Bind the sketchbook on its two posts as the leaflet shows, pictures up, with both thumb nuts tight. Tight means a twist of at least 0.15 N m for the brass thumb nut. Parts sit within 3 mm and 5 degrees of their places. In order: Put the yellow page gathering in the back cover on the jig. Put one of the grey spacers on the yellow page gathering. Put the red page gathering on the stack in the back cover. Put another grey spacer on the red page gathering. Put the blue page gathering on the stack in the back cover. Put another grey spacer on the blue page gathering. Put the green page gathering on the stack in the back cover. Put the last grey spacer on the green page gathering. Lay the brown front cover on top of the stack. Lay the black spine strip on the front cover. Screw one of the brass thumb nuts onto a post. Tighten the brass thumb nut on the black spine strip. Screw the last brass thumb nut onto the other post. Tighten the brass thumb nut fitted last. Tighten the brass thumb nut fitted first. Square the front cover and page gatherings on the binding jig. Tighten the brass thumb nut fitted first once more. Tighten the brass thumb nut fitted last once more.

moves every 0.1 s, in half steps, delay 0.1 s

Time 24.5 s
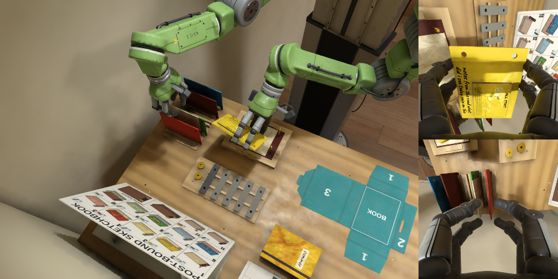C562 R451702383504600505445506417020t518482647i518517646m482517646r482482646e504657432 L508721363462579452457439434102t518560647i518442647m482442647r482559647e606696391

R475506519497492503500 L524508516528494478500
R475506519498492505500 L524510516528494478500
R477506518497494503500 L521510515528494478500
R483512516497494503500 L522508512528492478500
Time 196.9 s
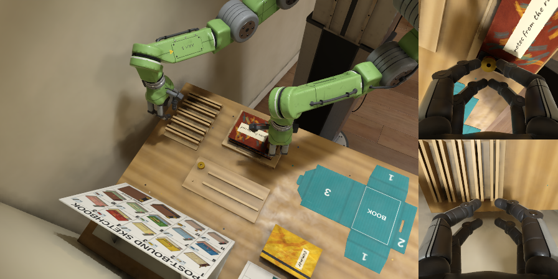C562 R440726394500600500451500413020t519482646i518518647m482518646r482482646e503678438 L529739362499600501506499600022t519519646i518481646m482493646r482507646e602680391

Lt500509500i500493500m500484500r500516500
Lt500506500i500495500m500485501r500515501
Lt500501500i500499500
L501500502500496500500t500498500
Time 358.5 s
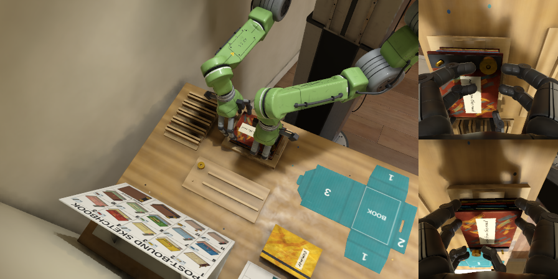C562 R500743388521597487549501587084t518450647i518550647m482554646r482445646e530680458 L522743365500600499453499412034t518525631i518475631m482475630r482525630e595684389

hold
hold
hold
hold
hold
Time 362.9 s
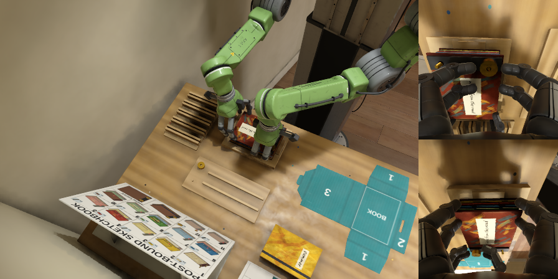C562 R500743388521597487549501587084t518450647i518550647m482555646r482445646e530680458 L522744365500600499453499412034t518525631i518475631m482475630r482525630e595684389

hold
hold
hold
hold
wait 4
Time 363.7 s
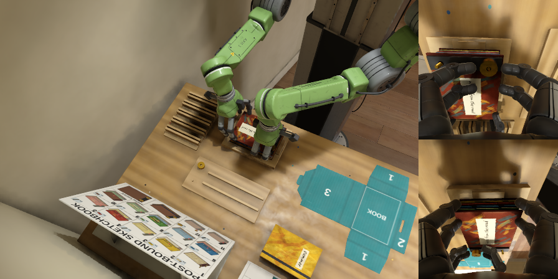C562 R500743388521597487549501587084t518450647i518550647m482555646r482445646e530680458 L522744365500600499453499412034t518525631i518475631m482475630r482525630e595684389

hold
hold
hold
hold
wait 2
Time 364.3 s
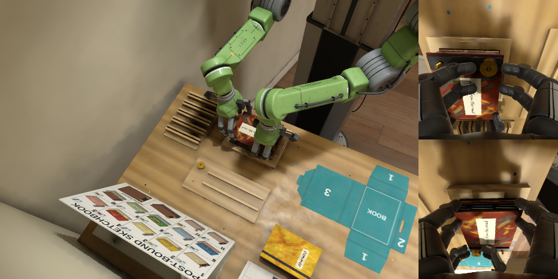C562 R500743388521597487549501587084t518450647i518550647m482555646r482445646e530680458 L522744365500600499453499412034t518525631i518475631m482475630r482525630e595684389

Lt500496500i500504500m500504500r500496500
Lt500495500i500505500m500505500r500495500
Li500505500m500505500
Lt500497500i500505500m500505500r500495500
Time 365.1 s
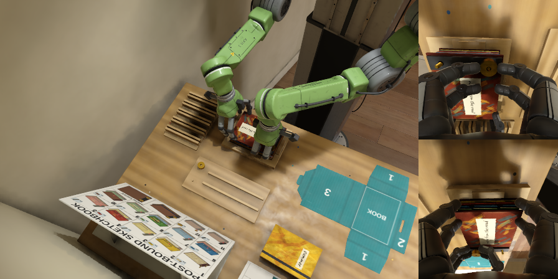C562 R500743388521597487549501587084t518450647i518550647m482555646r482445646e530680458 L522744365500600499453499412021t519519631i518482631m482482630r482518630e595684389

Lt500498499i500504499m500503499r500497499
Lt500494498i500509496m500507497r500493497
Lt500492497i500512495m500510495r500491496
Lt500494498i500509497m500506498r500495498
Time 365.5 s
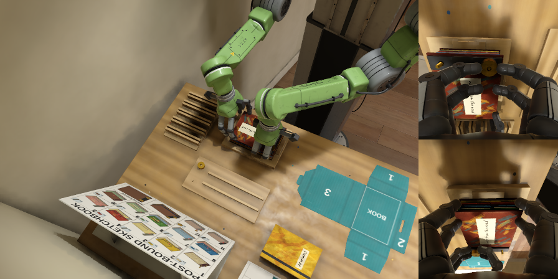C562 R500743388521597487549501587084t518450647i518550647m482555646r482445646e530680458 L522744365500600499452499412018t518518630i518484630m482487629r482513628e595684389

Lt500496499i500506498m500500501r500500501
Lt500497500i500505499r500502503
Lm500497502r500503502
Li500504500m500497502r500502502
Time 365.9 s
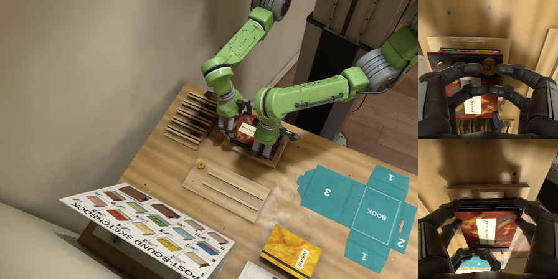C562 R500743388521597487549501587084t518450647i518550647m482555646r482445646e530680458 L522743365500600499452499412017t518517630i518484629m482491627r482509628e595684389

Lt500497500m500497502r500502501
Li500504499r500502501
Li500504499m500498501
Lt500498500
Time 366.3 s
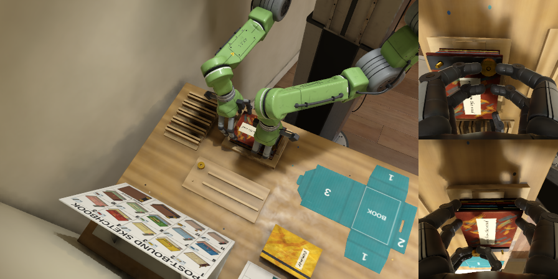C562 R500743388521597487549501587084t518450647i518550647m482555646r482446646e530680458 L522744365501600499452499412018t518517630i518483631m482488630r482512629e595684389

hold
Li500503499r500501500
hold
Lt500500499i500500499m500496500r500504500
Lt500498499i500503499m500499500r500501500
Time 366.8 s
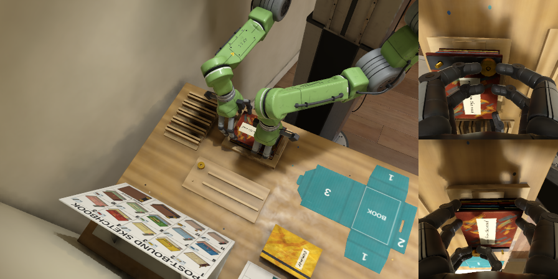C562 R500743388521597487549501587084t518450647i518550647m482555646r482446646e530680458 L522743365501600499452499412018t518517631i518483631m482487630r482513630e595684389

Lt500500499i500501500m500497500r500503501
hold
hold
Lt500499500
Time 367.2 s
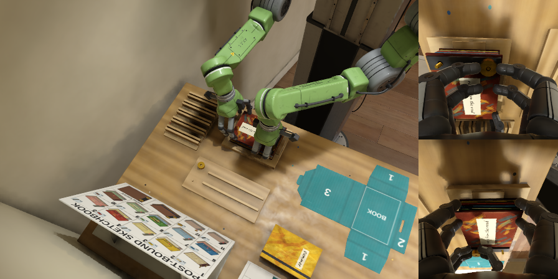C562 R500743388521597487549501587084t518450647i518550647m482555646r482446646e530680458 L522744365501600499452500412020t518518630i518482631m482484630r482516630e595684389

hold
hold
hold
hold
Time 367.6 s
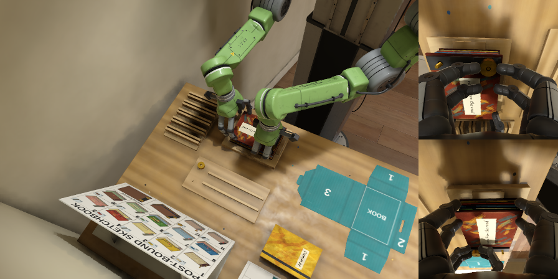C562 R500743388521597487549501587084t518450647i518550647m482555646r482446646e530680458 L522744365501600499452499412020t518518630i518482631m482483630r482517631e595684389

hold
hold
hold
hold
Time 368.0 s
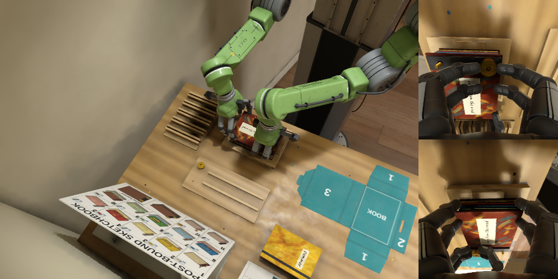C562 R500743388521597487549501587084t518450647i518550647m482555646r482446646e530680458 L522744365501600499452499412020t518518630i518482631m482483630r482517631e595684389

hold
hold
hold
hold
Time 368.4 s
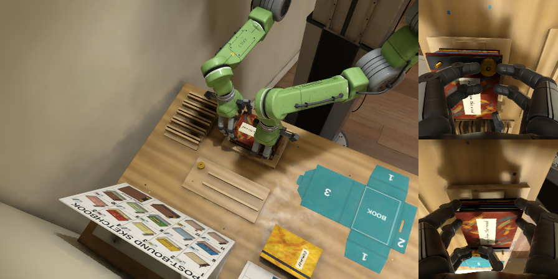C562 R500743388521597488549501587084t518450647i518550647m482555646r482446646e530680458 L522744365501600499452499412020t518518630i518482631m482483630r482517631e595684389

hold
hold
hold
hold
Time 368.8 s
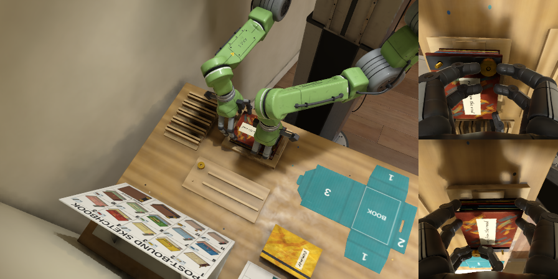C562 R500743388521597488549501587084t518450647i518550647m482555646r482446646e530680458 L522744365501600499452499412020t518518630i518482631m482483630r482517631e595684389

hold
hold
hold
hold
hold
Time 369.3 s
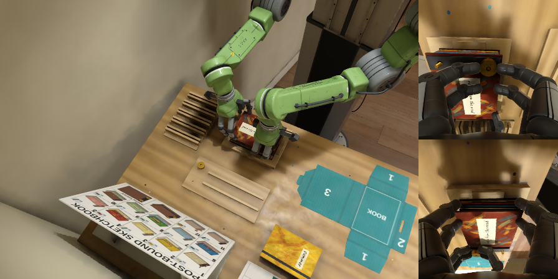C562 R500743388521597487549501587084t518450647i518550647m482555646r482446646e530680458 L522744365500600499452499412020t518518630i518482631m482483630r482517631e595684389

hold
hold
hold
hold
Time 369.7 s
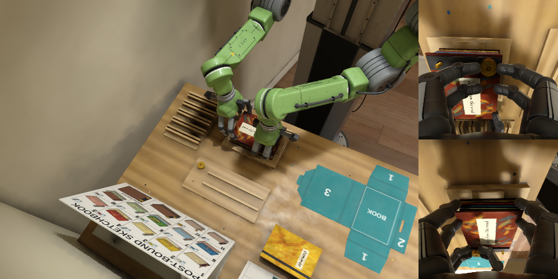C562 R500743388521597487549501587084t518450647i518550647m482555646r482446646e530680458 L522744365500600499452499412020t518518630i518482631m482483630r482517631e595684389

hold
hold
hold
hold
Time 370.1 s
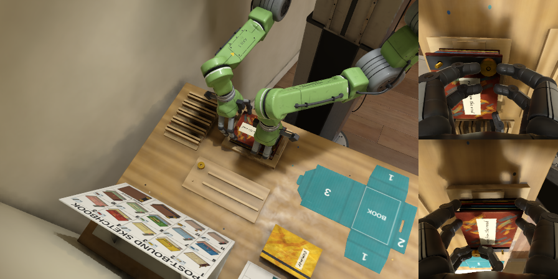C562 R500743388521597488549501587084t518450647i518550647m482555646r482446646e530680458 L522744365501600499452499412020t518518630i518482631m482483630r482517631e595684389

hold
hold
hold
hold
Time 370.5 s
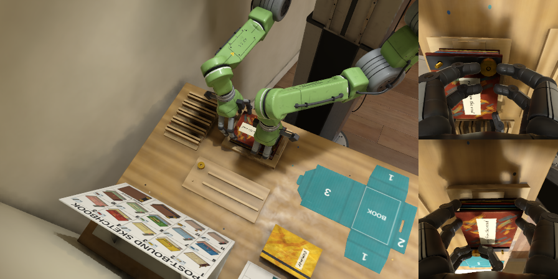C562 R500743388521597487549501587084t518450647i518550647m482555646r482446646e530680458 L522744365501600499452499412020t518518630i518482631m482483630r482517631e595684389

hold
hold
hold
hold
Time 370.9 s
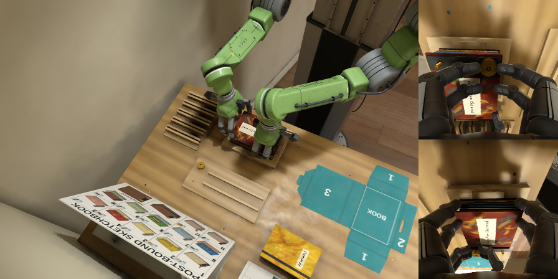C562 R500743388521597488549501587084t518450647i518550647m482555646r482446646e530680458 L522744365501600499452499412020t518518630i518482631m482483630r482517631e595684389

hold
hold
hold
hold
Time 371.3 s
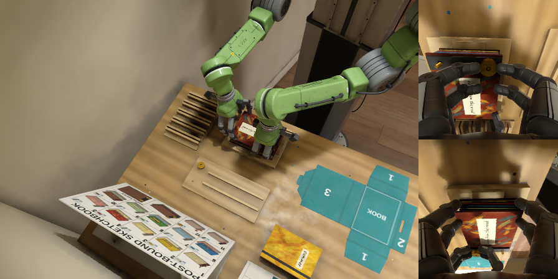C562 R500743388521597487549501587084t518450647i518550647m482555646r482446646e530680458 L522744365501600499452499412020t518518630i518482631m482483630r482517631e595684389

hold
hold
hold
hold
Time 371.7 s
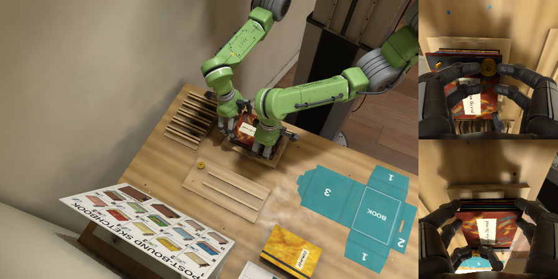C562 R500743388521597488549501587084t518450647i518550647m482555646r482446646e530680458 L522744365501600499452499412020t518518630i518482631m482483630r482517631e595684389

hold
hold
hold
hold
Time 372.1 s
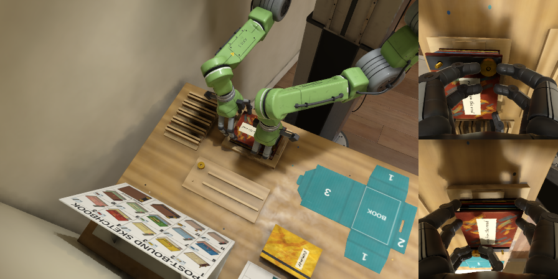C562 R500743388521597488549501587084t518450647i518550647m482555646r482446646e530680458 L522744365500600499452499412020t518518630i518482631m482483630r482517631e595684389

hold
hold
hold
hold
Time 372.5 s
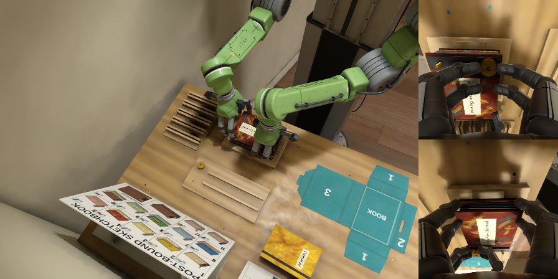C562 R500743388521597487549501587084t518450647i518550647m482555646r482446646e530680458 L522744365501600499452499412020t518518630i518482631m482483630r482517631e595684389

hold
hold
hold
hold
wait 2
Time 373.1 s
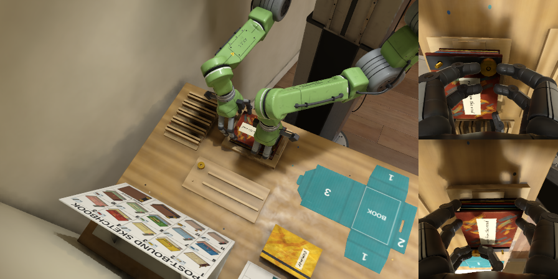C562 R500743388521597487549501587084t518450647i518550647m482555646r482446646e530680458 L522744365500600499452499412020t518518630i518482631m482483630r482517631e595684389

hold
hold
hold
hold
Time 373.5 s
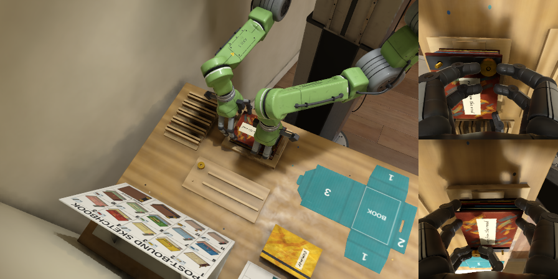C562 R500743388521597488549501587084t518450647i518550647m482556646r482446646e530680458 L522744365500600499452499412020t518518630i518482631m482483630r482517631e595684389

hold
hold
hold
hold
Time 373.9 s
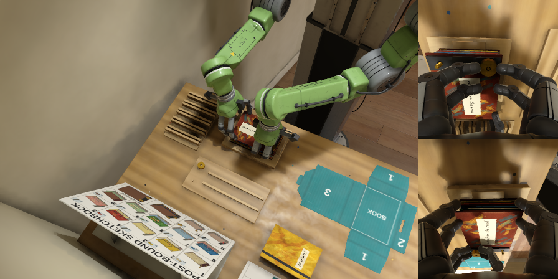C562 R500743388521597488549501587084t518450647i518550647m482556646r482446646e530680458 L522744365500600499452499412020t518518630i518482631m482483630r482517631e595684389

hold
hold
hold
hold
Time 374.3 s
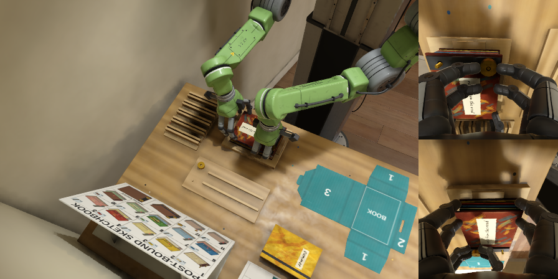C562 R500743388521597487549501587084t518450647i518550647m482555646r482446646e530680458 L522744365500600499452499412020t518518630i518482631m482483630r482517631e595684389

hold
hold
hold
hold
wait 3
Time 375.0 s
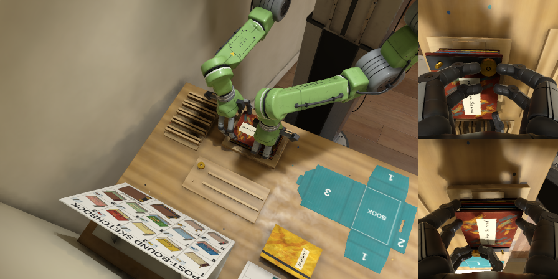C562 R500743388521597487549501587084t518450647i518550647m482555646r482446646e530680458 L522744365500600499452499412020t518518630i518482631m482483630r482517631e595684389

hold
hold
L504500505500538500500
L508500510500572500500
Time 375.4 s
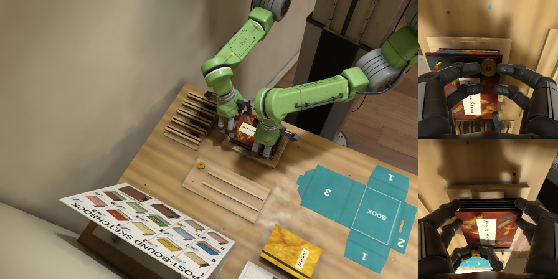C562 R500743388521597487549501587084t518450647i518550647m482555646r482446646e530680458 L522744365501600499452499412020t518518630i518482631m482483630r482517631e595684389

L508500508500560500500
hold
hold
hold
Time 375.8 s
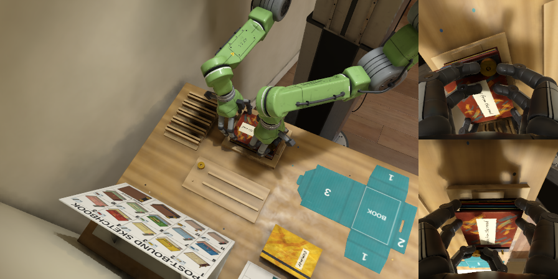C562 R500743388521597487549501587084t518450647i518550647m482555646r482446646e530680458 L523743366500600499425500434021t518518630i518481631m482483630r482517631e596684389

Lt500498500i500503499m500501500
hold
hold
hold
hold
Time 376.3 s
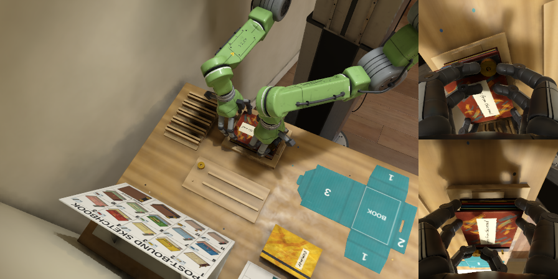C562 R500743388521597487549501587084t518450647i518550647m482556646r482446646e530680458 L523743366500600499425500433020t519518631i518481631m482484630r482517631e596684389

Lt500499500i500502500m500499500
hold
hold
hold
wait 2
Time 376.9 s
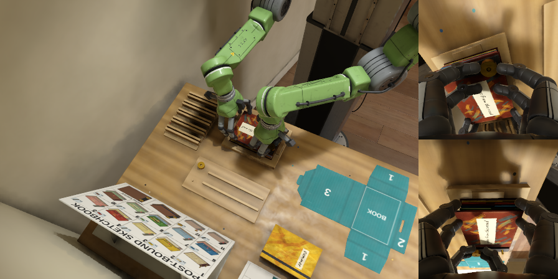C562 R500743388521597487549501587084t518450647i518550647m482556646r482446646e530680458 L523744366500600499425500433021t519518631i518481631m482483630r482517631e596684389

hold
hold
hold
hold
hold
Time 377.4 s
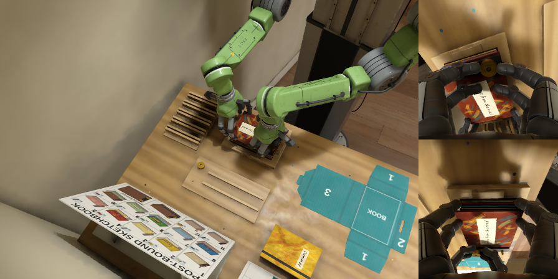C562 R500743388521597488549501587084t518450647i518550647m482556646r482446646e530680458 L523744366500600499426500433021t519518631i518482631m482483630r482517631e596684389

hold
hold
hold
hold
L501502502
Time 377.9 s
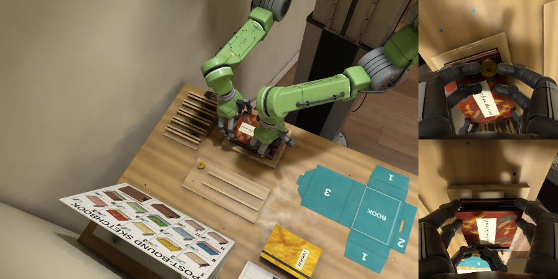C562 R500743388521597488549501587084t518450647i518550647m482556646r482446646e530680458 L523744366500600499426500433021t519518631i518482631m482483630r482517631e596684389

hold
hold
hold
hold
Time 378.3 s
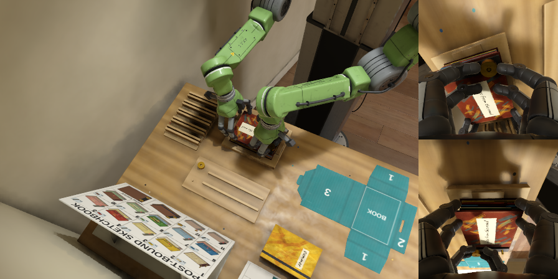C562 R500743388521597487549501587084t518450647i518550647m482556646r482446646e530680458 L523744366500600499426500433021t519518631i518482631m482483630r482517631e596684389

hold
hold
hold
hold
hold
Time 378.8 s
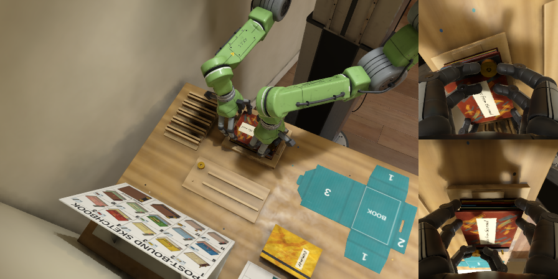C562 R500743388521597488549501587084t518450647i518550647m482556646r482446646e530680458 L523744366500600499426500433021t519518631i518482631m482483630r482517631e596684389

hold
hold
hold
hold
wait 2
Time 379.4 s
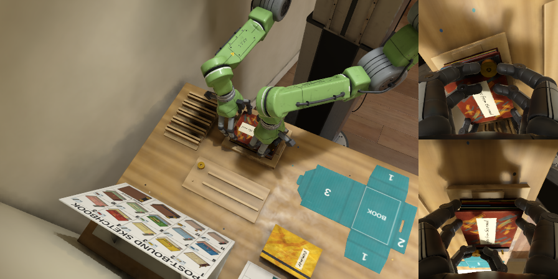C562 R500743388521597487549501587084t518450647i518550647m482556646r482446646e530680458 L523744366500600499426500433021t519518631i518482631m482483630r482517631e596684389

hold
hold
hold
hold
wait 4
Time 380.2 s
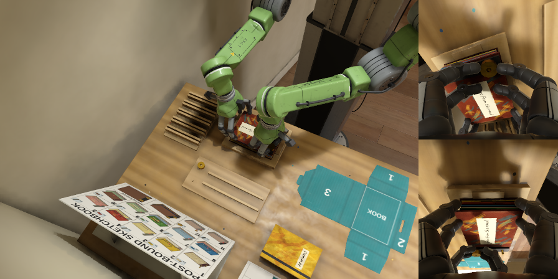C562 R500743388521597487549501587084t518450647i518550647m482556646r482446646e530680458 L523744366500600499425500433021t519518631i518482631m482483630r482517631e596684389

hold
hold
hold
hold
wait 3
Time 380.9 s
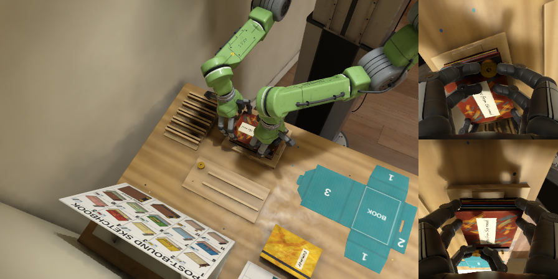C562 R500743388521597487549501587084t518450647i518550647m482556646r482446646e530680458 L523744366500600499425500433021t519518631i518482631m482483630r482517631e596684389

hold
hold
hold
hold
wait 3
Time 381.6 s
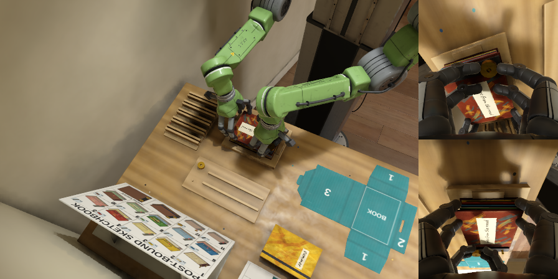C562 R500743388521597487549501587084t518450647i518550647m482556646r482446646e530680458 L523744366500600499425500433021t519518631i518482631m482483630r482517631e596684389

hold
hold
hold
hold
hold
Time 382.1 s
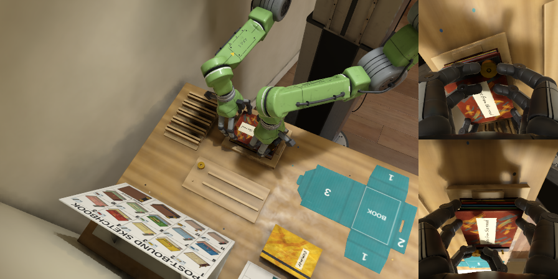C562 R500743388521597487549501587084t518450647i518550647m482556646r482446646e530680458 L523744366500600499425500433021t519518631i518482631m482483630r482517631e596684389

hold
hold
hold
hold
hold
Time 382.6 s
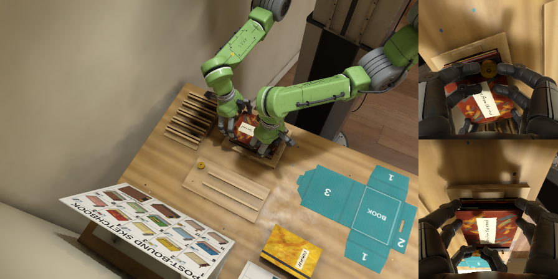C562 R500743388521597487549501587084t518450647i518550647m482556646r482446646e530680458 L523744366500600499425500433021t519518631i518482631m482483630r482517631e596684389

hold
hold
hold
hold
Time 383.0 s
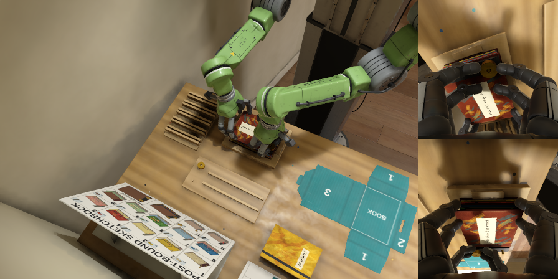C562 R500743388521597487549501587084t518450647i518550647m482556646r482446646e530680458 L523744366500600499425500433021t519518631i518482631m482483630r482517631e596684389

hold
hold
hold
hold
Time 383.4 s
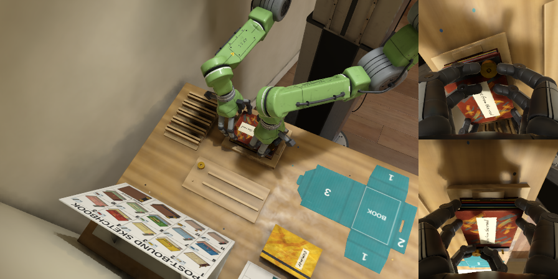C562 R500743388521597487549501587084t518450647i518550647m482556646r482446646e530680458 L523744366500600499425500433021t519518631i518482631m482483630r482517631e596684389

hold
hold
hold
hold
